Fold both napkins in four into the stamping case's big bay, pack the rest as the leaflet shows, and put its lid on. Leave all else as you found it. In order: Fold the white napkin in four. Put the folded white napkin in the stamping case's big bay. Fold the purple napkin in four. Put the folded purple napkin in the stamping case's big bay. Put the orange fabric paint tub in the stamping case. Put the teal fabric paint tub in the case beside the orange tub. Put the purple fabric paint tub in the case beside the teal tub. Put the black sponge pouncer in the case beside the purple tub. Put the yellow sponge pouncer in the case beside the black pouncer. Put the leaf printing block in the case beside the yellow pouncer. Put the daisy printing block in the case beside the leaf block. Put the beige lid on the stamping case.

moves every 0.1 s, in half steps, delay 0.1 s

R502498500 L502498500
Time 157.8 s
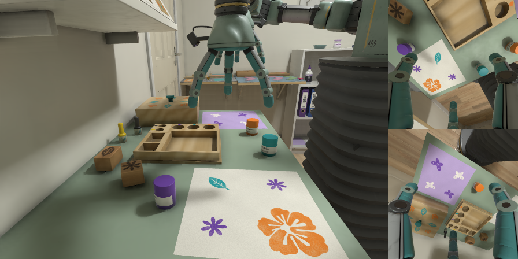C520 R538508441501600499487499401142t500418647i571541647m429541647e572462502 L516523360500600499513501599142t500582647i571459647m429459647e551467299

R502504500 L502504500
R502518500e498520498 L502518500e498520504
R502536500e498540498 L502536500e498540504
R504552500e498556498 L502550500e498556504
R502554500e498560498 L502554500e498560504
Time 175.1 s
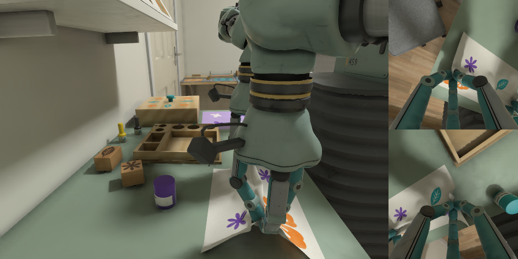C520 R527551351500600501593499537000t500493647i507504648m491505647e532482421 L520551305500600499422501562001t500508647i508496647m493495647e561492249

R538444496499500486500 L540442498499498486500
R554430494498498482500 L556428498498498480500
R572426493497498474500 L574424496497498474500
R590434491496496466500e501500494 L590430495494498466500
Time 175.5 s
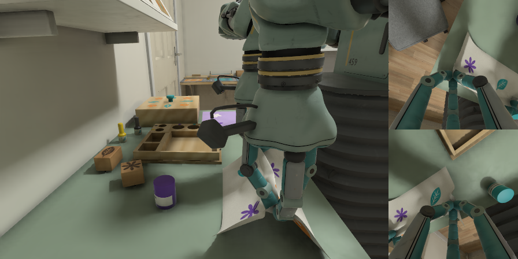C520 R533543351508600500592493537000t500493647i507504648m491505647e532478421 L526543305508600498421507561001t500508647i508496647m493495647e562488248

R602444491494496460500 L602440491494498462500
R610456495494496460500 L610452491494498460500
R616472494496498464500 L616468490496498464500
R618488494497498468500 L617486488497498468500
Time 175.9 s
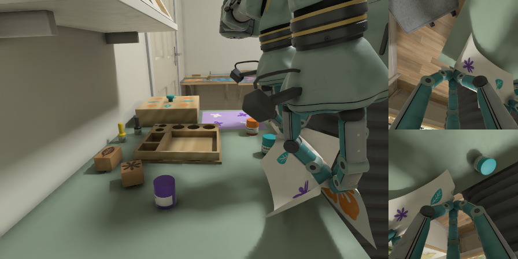C520 R549534349528596497589476540000t500493647i507504648m491505647e532481421 L543534303527596496424524560001t500508647i508496647m493495647e565485247

R620502492497498474500 L619502488497498472500
R614514492498498476500 L616514490496498476500
R592534494498498482500 L598534494498498480500
R564554497499498486500 L570552497499498486500
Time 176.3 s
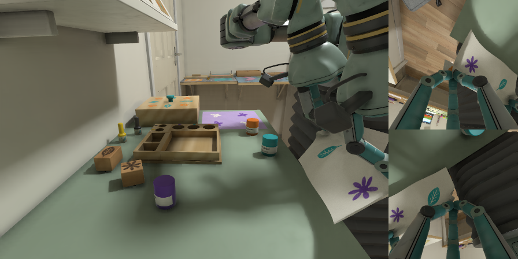C520 R568535347541591496584464541000t500493647i507504648m491505647e532490418 L562534301541591494427536558001t500508647i508496647m493496647e572487243

R520566502 L526564499
R481564506 L486564501500500496500e488516505
R445552508 L450552505
R425538510 L427538510
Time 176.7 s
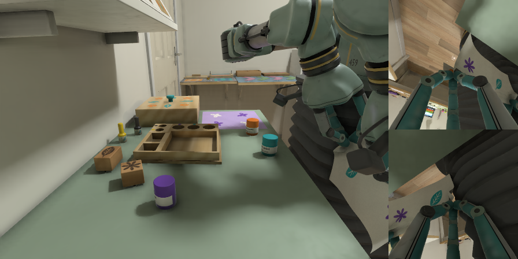C520 R571544347546589496582460542000t500493647i507504648m491505647e533497419 L566544300546589494429540558001t500508647i508496647m493496647e572490243

R411528511e498502518 L413526511
R405520512 L405518512
R401514512 L401512512
R399510513 L399510513
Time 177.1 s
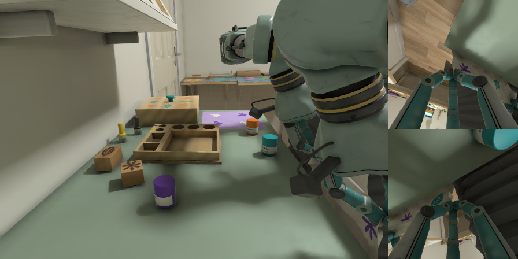C520 R557549348546589496581460542000t500493647i507504648m491505647e532497422 L552549302546589494429540558001t500508647i508496647m493496647e563491248

R401508512 L401510512
R405508512 L405510512
R413508511 L409510512
R417506511 L415508513
